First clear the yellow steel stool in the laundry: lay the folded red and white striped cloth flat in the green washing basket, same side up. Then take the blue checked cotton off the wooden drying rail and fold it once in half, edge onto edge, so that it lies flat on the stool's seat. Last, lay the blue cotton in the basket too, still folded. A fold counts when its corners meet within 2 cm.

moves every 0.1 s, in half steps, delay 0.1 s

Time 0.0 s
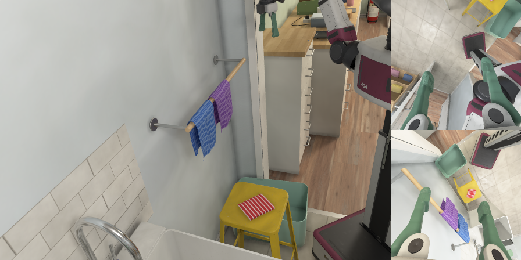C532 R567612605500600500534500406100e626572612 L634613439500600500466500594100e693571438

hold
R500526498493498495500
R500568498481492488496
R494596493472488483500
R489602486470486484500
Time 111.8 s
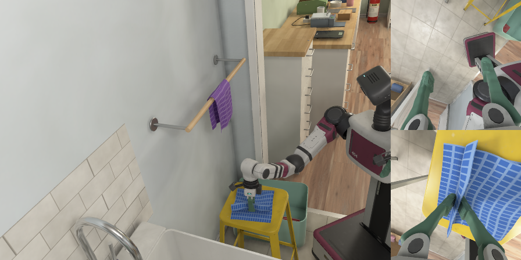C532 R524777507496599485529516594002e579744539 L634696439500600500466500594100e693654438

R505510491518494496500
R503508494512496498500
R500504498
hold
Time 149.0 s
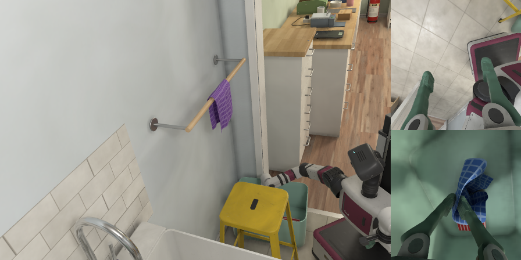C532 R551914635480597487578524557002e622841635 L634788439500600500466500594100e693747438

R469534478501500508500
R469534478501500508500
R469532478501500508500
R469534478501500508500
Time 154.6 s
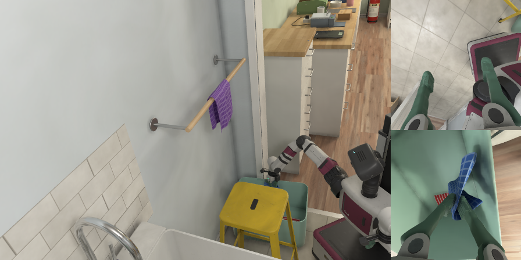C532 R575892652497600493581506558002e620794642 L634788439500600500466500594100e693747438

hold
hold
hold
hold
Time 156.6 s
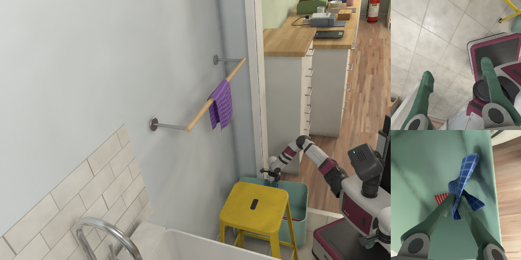C532 R575892652497600493581506558002e620794642 L634788439500600500466500594100e693747438

hold
hold
hold
hold
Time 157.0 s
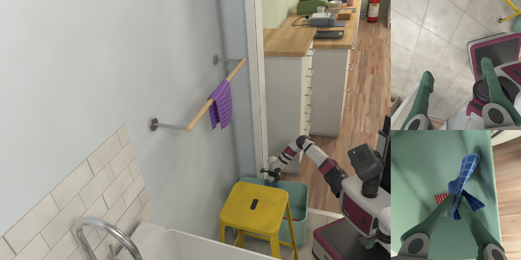C532 R575892652497600493581506558002e620794642 L634788439500600500466500594100e693747438

hold
hold
hold
hold
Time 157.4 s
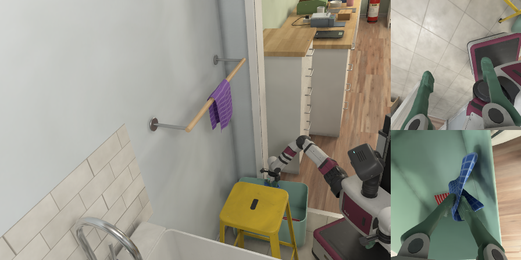C532 R575892652497600493581506558002e620794642 L634788439500600500466500594100e693747438

hold
hold
hold
hold
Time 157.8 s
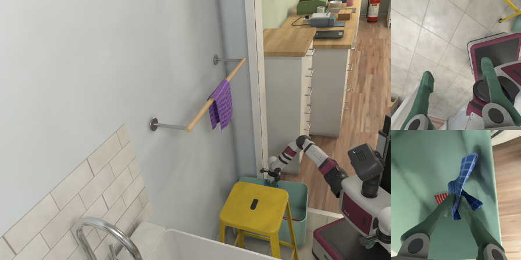C532 R575892652497600493581506558002e620794642 L634788439500600500466500594100e693747438

hold
hold
R492518501502492498500
R484538498502484498500
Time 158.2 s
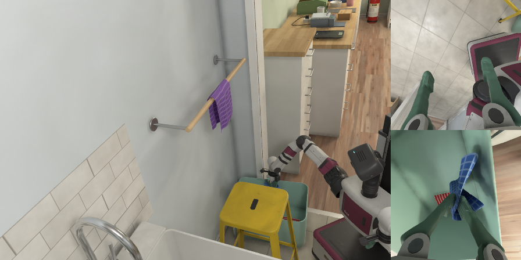C532 R575892652497600494580506559002e620794642 L634788439500600500466500594100e693747438

R475544491502484500500
R468534488502488500500
R461522483499494504500 L500500498
R456514478497498506500
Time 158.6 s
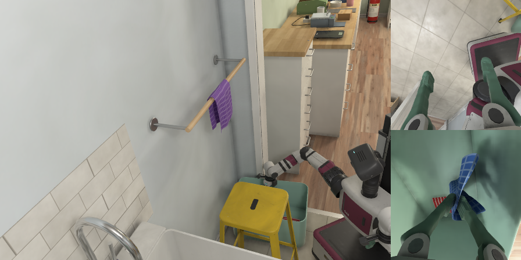C532 R569901650499600494574505567002e626817644 L634788439500600500466500594100e693747438

R456510478497500508500
R456512476495500509500
R460516473491502511500
R464522471490504516500
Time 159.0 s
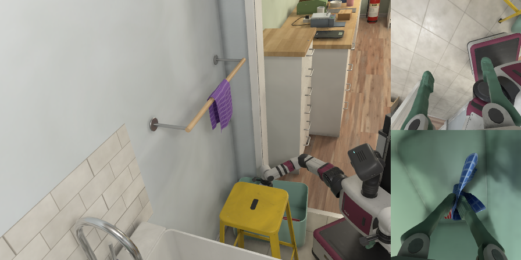C532 R559904644493599490573512567002e622828640 L634788439500600500466500594100e693747438

R468526470489504520500
R470528470489504520500
R470528470490504516500
R470530470494504513500
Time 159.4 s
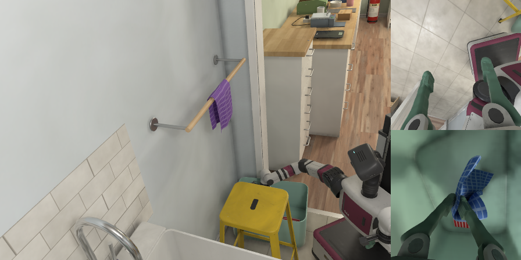C532 R552909638479596482573528563002e622835637 L634788439500600500466500594100e693747438

R472530472499504508500
R470530472501504506500
R470530472501502506500
R470530472501502506500
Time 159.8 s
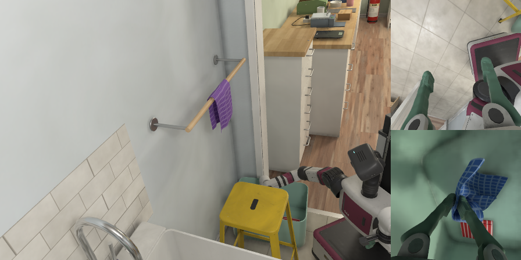C532 R544917630473594481572533561002e618847630 L634788439500600500466500594100e693747438

R470530474501502506500
R470532476503504506500
R473536482503504506500
R478540485503502506500
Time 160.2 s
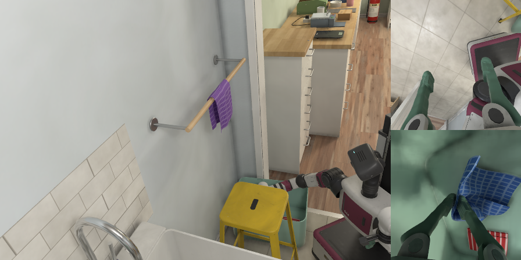C532 R538923625469593482572536559002e615853623 L634788439500600500466500594100e693747438

R480544487505502505500
R480544487505504505500
R478540487503504506500
R476536487503504508500
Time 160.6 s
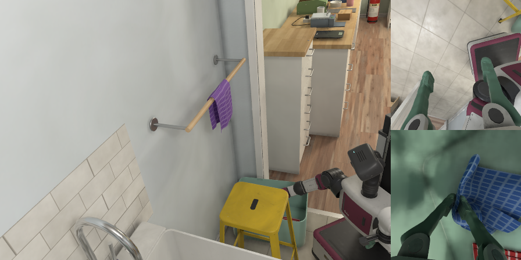C532 R534933622465592484572537559002e609858614 L634788439500600500466500594100e693747438

R476532485501502510500
R476528485501502510500
R485516492
hold
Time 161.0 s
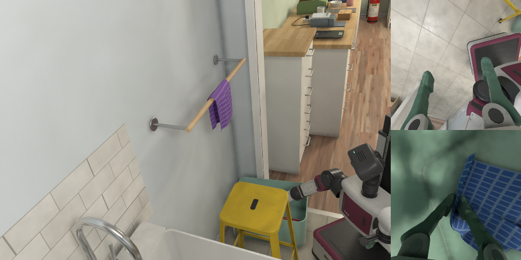C532 R528940619459590486570541558002e602860606 L634788439500600500466500594100e693747438

hold
hold
hold
hold
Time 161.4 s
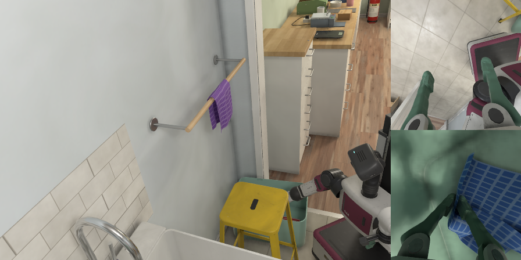C532 R528940619459590486570541558002e601860605 L634788439500600500466500594100e693747438

hold
hold
R500502498498500500510
R497500496498500502507
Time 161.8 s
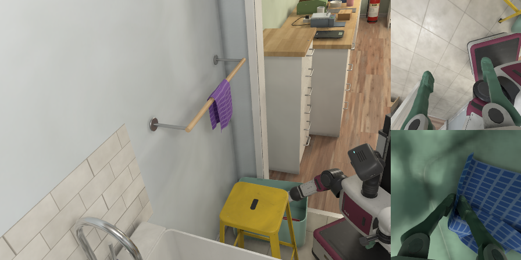C532 R528940619459590486570541558002e601860605 L634788439500600500466500594100e693747438

R495496497498500502515
R495496497498500502500
R494494497498500502523
R493492495498500502500
